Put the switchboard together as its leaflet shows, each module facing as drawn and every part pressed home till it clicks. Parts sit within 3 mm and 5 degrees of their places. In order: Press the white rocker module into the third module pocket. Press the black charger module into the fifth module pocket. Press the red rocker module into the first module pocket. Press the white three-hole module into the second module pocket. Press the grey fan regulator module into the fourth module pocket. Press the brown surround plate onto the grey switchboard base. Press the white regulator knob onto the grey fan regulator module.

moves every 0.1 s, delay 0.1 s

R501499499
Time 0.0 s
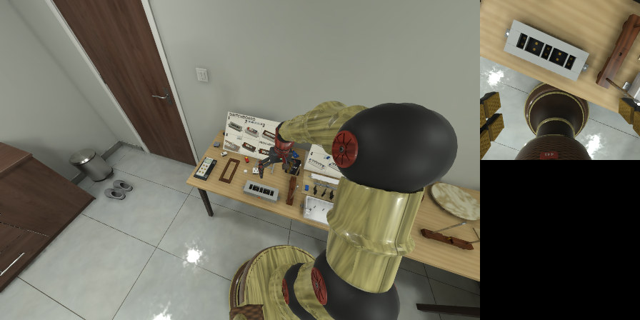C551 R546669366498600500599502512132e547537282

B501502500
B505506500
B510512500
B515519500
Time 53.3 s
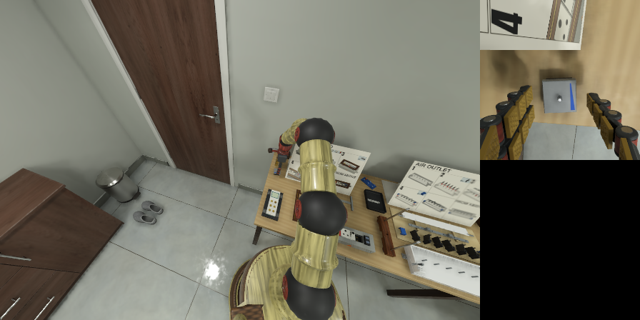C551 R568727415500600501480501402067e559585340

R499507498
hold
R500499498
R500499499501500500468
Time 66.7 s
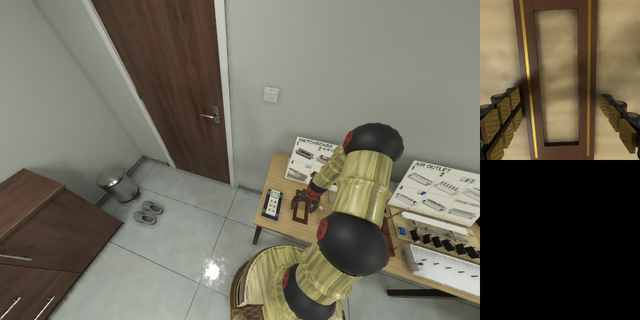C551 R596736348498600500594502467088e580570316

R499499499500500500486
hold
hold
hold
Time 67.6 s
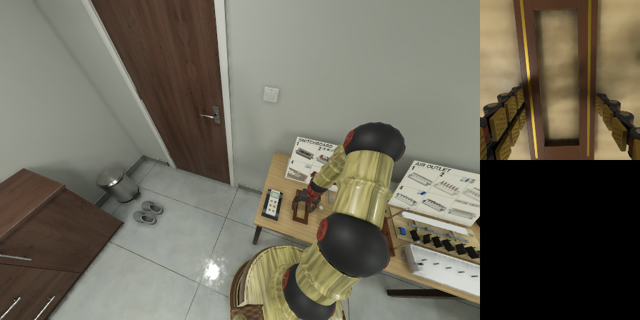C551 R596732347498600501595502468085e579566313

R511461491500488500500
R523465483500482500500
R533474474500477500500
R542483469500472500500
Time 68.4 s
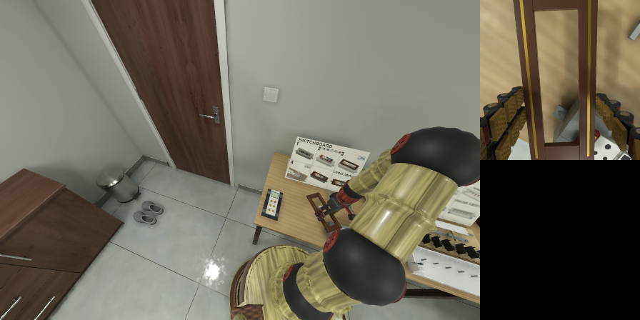C551 R624715328497600500592503539085e589555292

R545494469499468498500
R546496469500468498500
R545499468500468499500
R541503470499470499500
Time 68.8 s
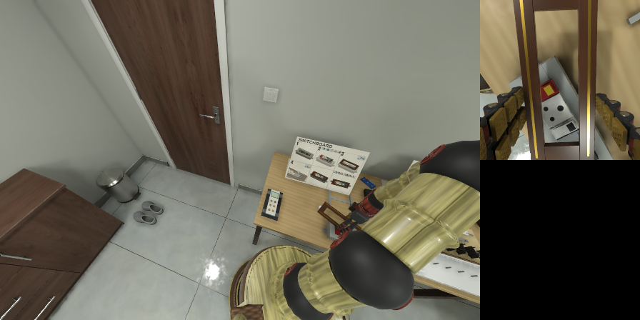C551 R643714316498600499564502577085e598556284

R536506474499473499500
R526511480499479499500
R517514485500484499500
R508514492500491499500
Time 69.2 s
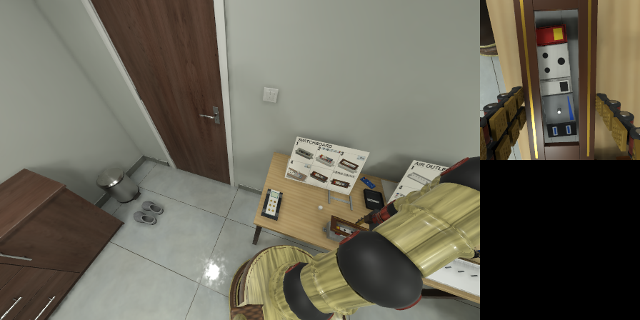C551 R654718308498600498538502592085e605560282

R502510497
R499505499
R499500499
hold
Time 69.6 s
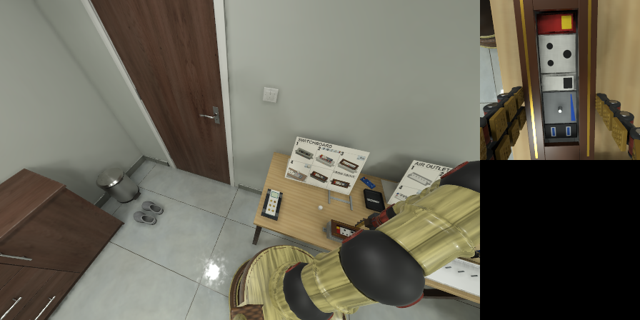C551 R655722307499600498533502594085e609563282

hold
hold
R500500499
R500500498
R499501498
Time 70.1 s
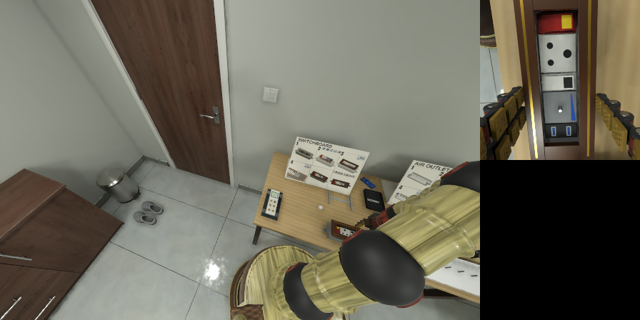C551 R656722307499600498533502594085e609563282

R499502499
R499503499
R499503499
R499503499
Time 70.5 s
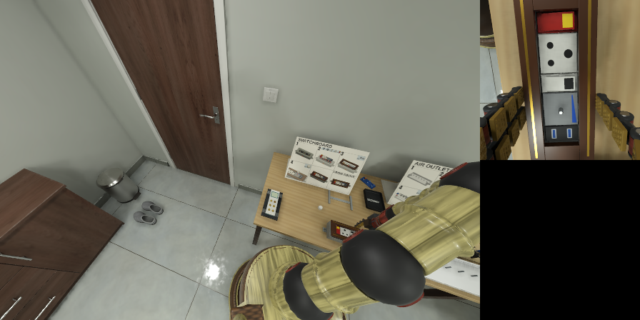C551 R656724307499600498533502594085e610565282

R500504499
R500503499
R500503499
R500503499
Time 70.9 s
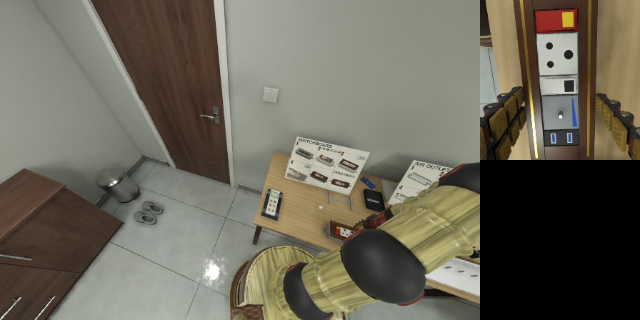C551 R656726307499600498533502594085e611566283

R500504499
hold
hold
R500502499
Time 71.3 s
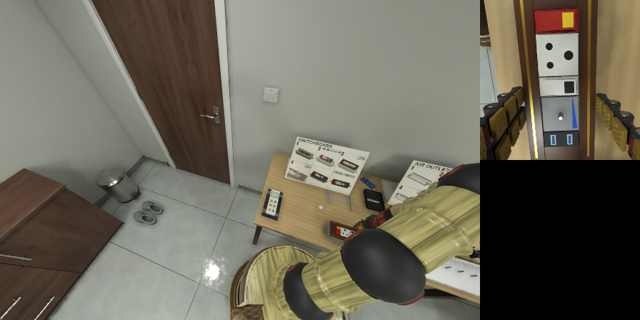C551 R656726307499600499533502594085e612566283

R501500499
hold
hold
R500498499
R499497499
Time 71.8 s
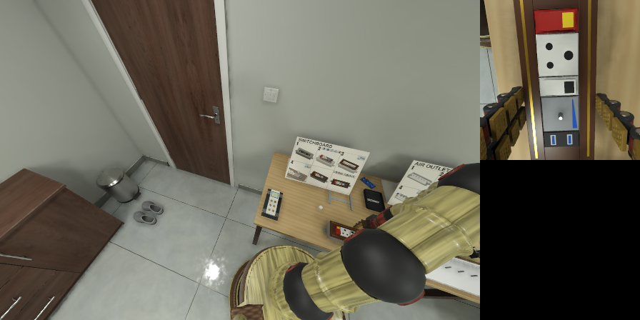C551 R656726307499600499533502594085e612566283

R499498499
hold
hold
R499499499500500500514
R499499499500500500507
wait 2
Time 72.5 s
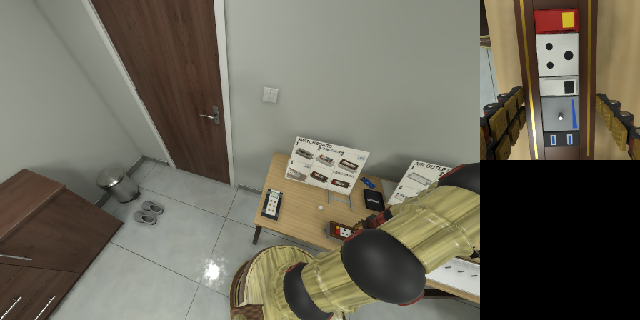C551 R655726307499600499533502594085e611566283

hold
hold
R499498499500500500504
hold
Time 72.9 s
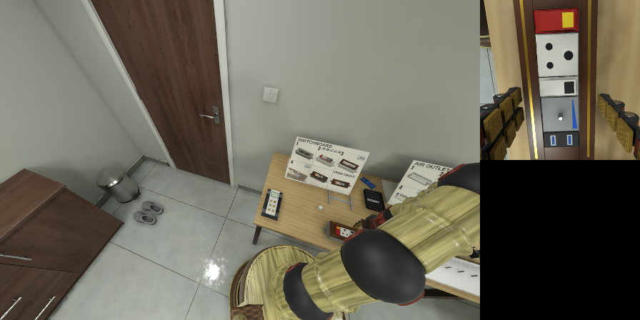C551 R655727307499600498533502594092e611566283

R499499499
hold
hold
R499498499
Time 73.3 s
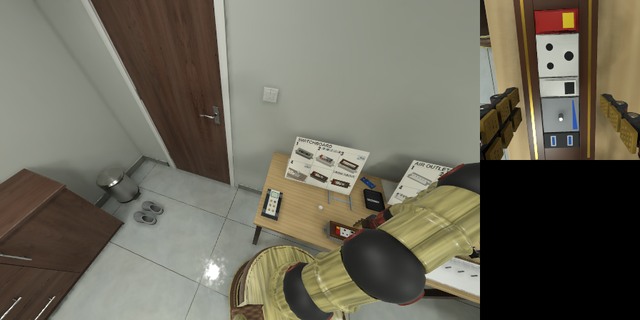C551 R655727307499600498533502594097e611566283

R498493500
R498484501
R492480509
R483483523
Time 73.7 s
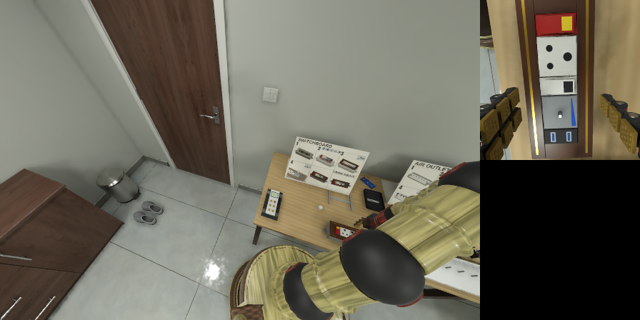C551 R654722309499600499533502594097e607563283

R476488533500500500460
R475492537500500500460
R475495537500500500460
R475496536
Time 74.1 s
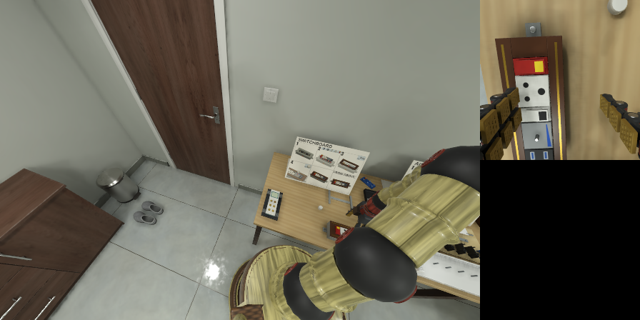C551 R644719324500600498533502594095e600561290

R474497536501500501460
R474497537501500501460
R474499537501500501466
R473501537
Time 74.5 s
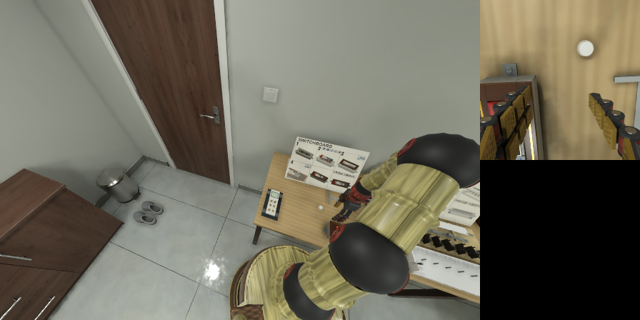C551 R634718340500600498533502594063e594561299

R476504532
R483507524
R490509514
R496509505
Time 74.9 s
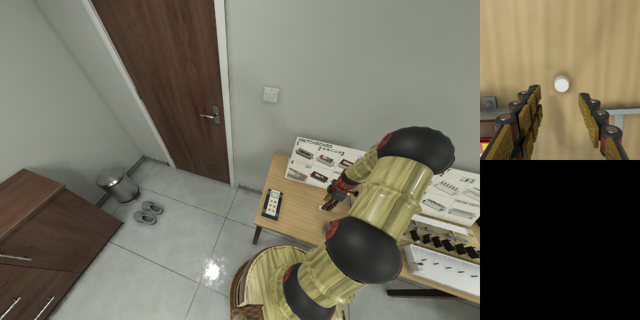C551 R626721350499600498533503594047e592564305

R499506500
hold
R499499499
R499499499
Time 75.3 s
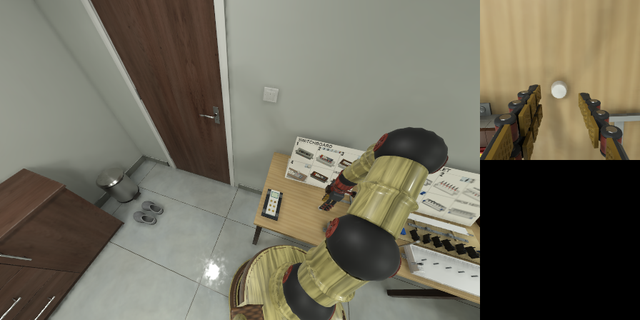C551 R626723351499600498534502594047e592566307

hold
hold
R500507498
R500515497
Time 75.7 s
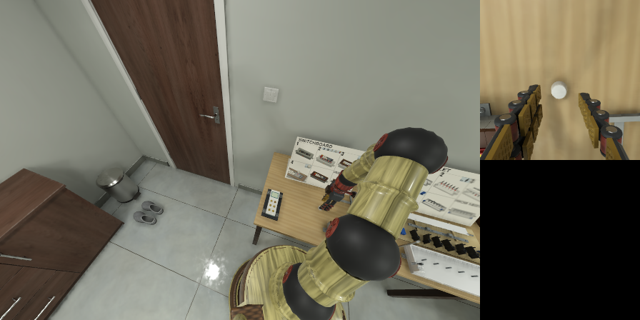C551 R626725351499600498533502594047e593567307

R500520497
R500518498500500499474
R499515498
R498510499
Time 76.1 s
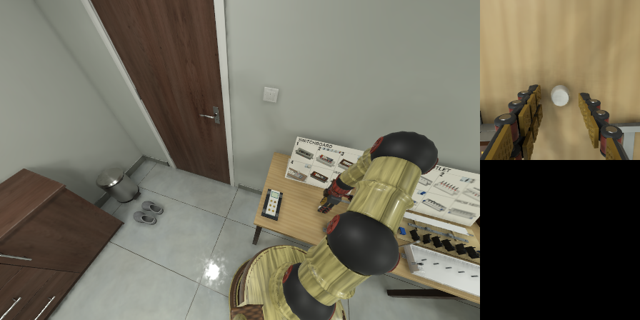C551 R626732350499600498533502594047e595571310

R499505499
hold
hold
R499498499500500500487
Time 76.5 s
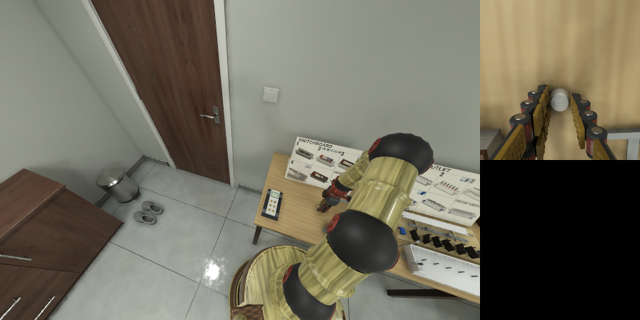C551 R626735350500600498533502594024e596574311

hold
hold
hold
hold
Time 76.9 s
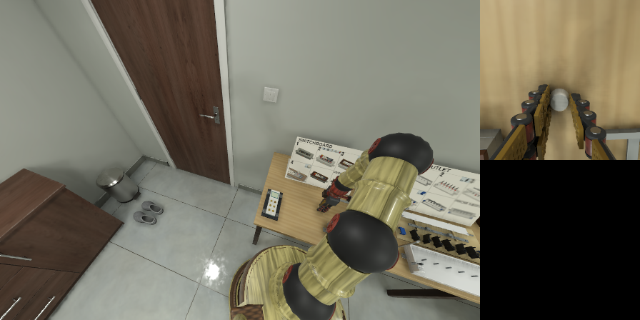C551 R626735350500600498533502594024e596574311

hold
R499488499
R500477498
R505466493
R510463484
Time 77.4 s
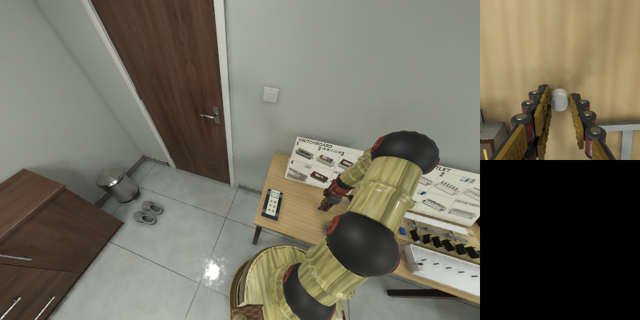C551 R627727349500600498533502594024e594568307

R520466472
R529474460
R534484454
R535490452
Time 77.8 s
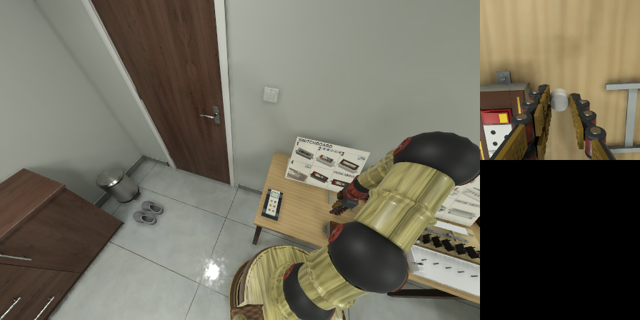C551 R638716335499600499533501594024e596560295

R535493451
R534493451
R531495455
R527499461
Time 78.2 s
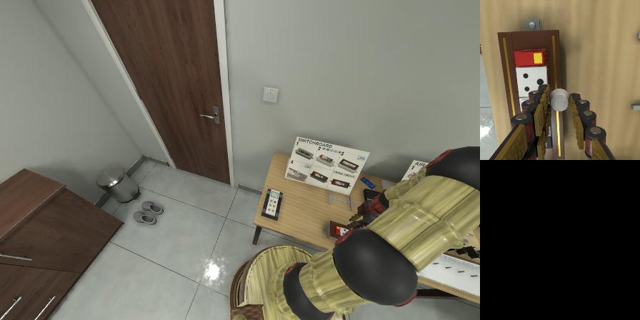C551 R652714315499600499533501594024e602559283

R521504470
R514508478
R506509488
R501508496
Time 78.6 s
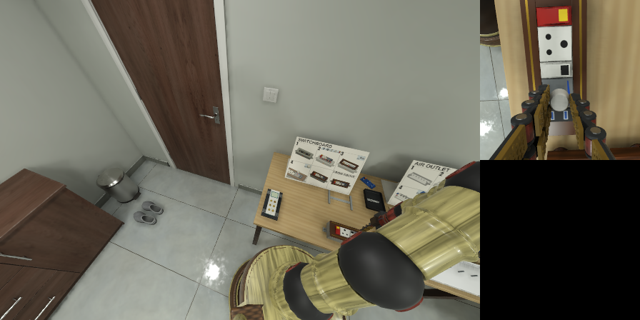C551 R659717306499600498533502594024e607561280

R499505500
hold
hold
hold
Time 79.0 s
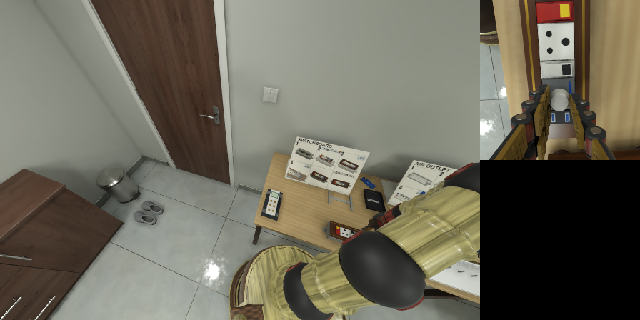C551 R659719306500600498533502594024e608562280

hold
hold
R499499498
R499500498
R499502498
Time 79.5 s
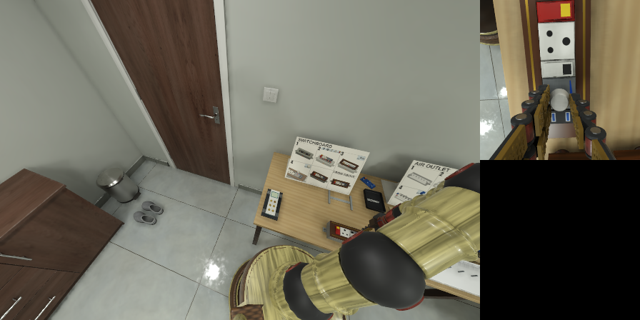C551 R659719306500600498533502594024e608562280

R500503499
R500503499
R500503499
R499503499
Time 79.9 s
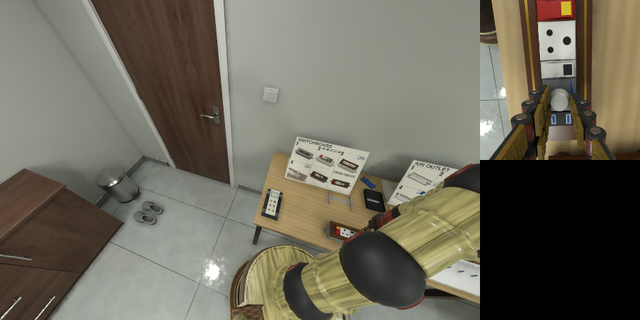C551 R659720306499600498533502594024e609563281

R499504498
R499504498
R499503498
hold
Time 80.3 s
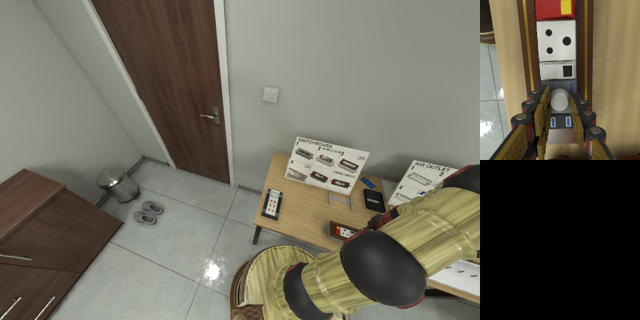C551 R659722306500600498533502594024e610564281

R499502498
R499501498
R499500498
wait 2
R499499498
R499498499
hold
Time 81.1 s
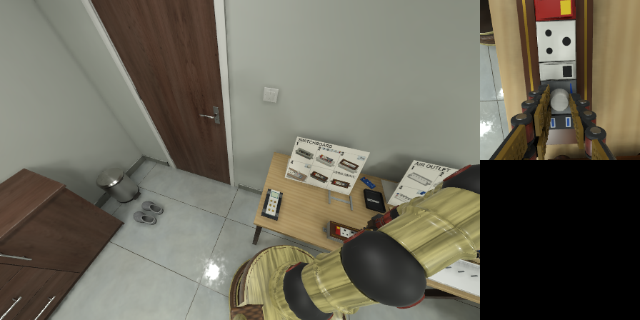C551 R659722306500600498534502594024e610564281

R499499499
hold
hold
R499499499500500500514
R499499499500500500507
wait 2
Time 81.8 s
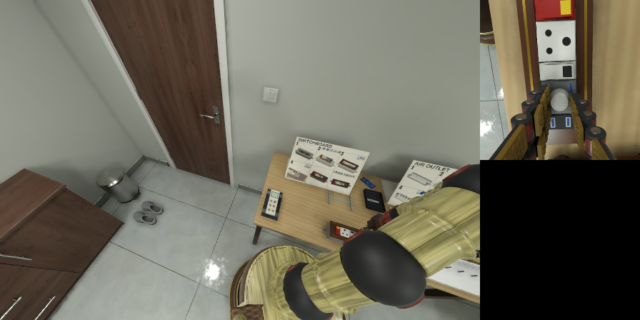C551 R659722306500600498534502594024e610564281

hold
hold
R499498499500500500505
hold
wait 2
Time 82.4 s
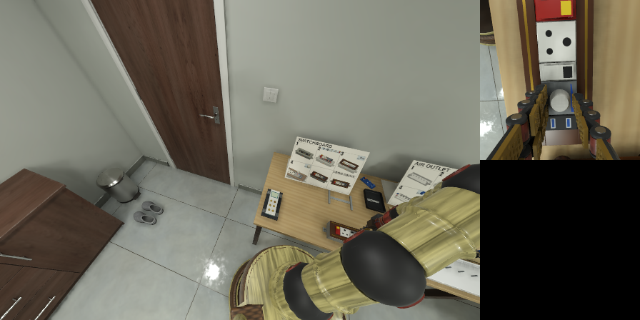C551 R659722306499600498534502594031e610564281

hold
hold
R499493499
R499484499
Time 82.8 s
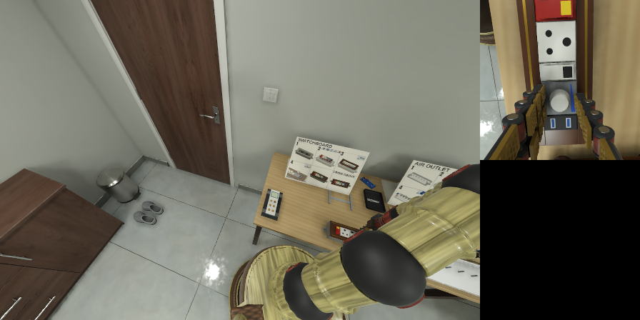C551 R659722306499600498534502594036e610564281

R500473499500500500526
R500463499
R499460499
R499463499
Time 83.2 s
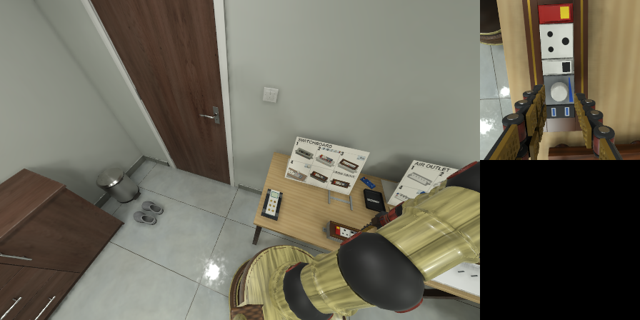C551 R659710306500600498534502594036e602556277

R500470500
R500478500
R499486500
hold
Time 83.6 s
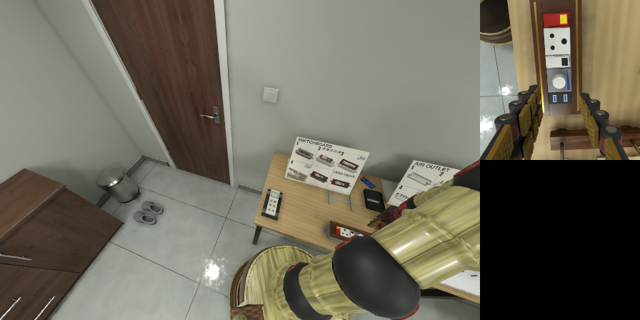C551 R659699306500600498534502594054e598551275

hold
hold
hold
hold
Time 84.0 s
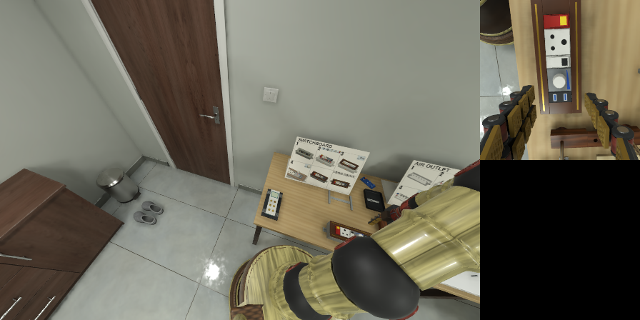C551 R659699306499600498533502594062e597551275

hold
hold
hold
hold
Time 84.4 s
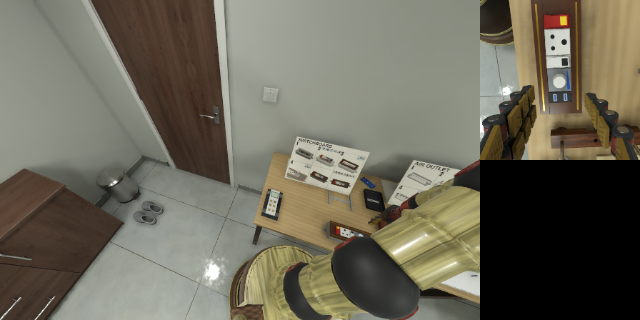C551 R659699306499600498534502594062e597551275

hold
hold
hold
hold
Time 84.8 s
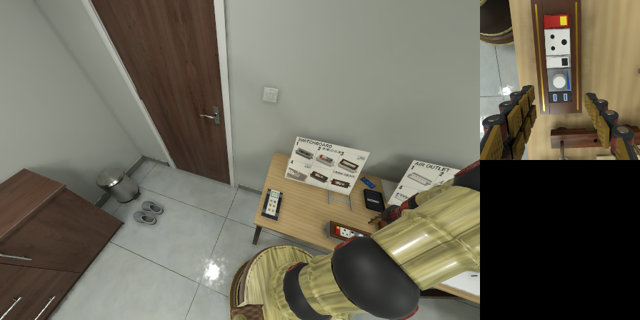C551 R659699306499600498534502594062e597551275

done
